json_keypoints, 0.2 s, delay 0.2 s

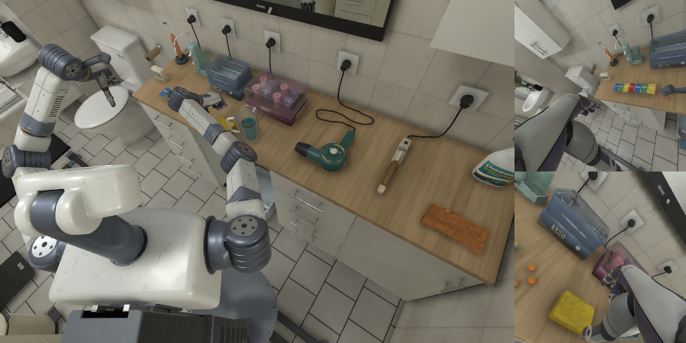R 711 -48 946, 3 -19 -98, 79 -59 14, 55, tips 15 0 124, 15 94 126, 7 44 74, -10 40 66, -21 39 59. L 615 253 1189, 0 0 -100, -98 -21 0, 96, tips 15 12 123, 21 -106 124, 4 -106 125, -13 -107 122, -28 -104 102. Base. Camera -94 -319 1756, 52 11 -85, -1 -99 -13
{"right": {"points": [707.0, -25.0, 1064.1, 680.9, -26.3, 941.2, 740.1, -70.3, 951.7], "thumb": [15.0, -0.5, 124.3], "index": [15.0, 94.2, 125.5], "middle": [6.6, 43.9, 73.8], "ring": [-9.9, 40.4, 66.0], "little": [-21.1, 39.5, 59.4]}, "left": {"points": [615.1, 253.7, 1309.1, 558.4, 241.5, 1189.1, 671.9, 265.3, 1189.1], "thumb": [15.0, 12.0, 123.1], "index": [21.1, -105.6, 124.2], "middle": [4.0, -106.2, 125.3], "ring": [-12.5, -106.9, 121.5], "little": [-28.1, -104.4, 102.2]}, "base": [0.0, 0.0, 0.000]}

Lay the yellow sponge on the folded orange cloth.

{"right": {"points": [706.8, -25.7, 1051.0, 681.0, -27.0, 928.1, 740.0, -70.5, 938.5], "thumb": [15.0, -0.4, 124.3], "index": [15.0, 93.9, 125.1], "middle": [6.6, 43.9, 73.9], "ring": [-9.9, 40.5, 66.2], "little": [-20.8, 39.5, 59.4]}, "base": [-0.2, -0.1, 0.000]}
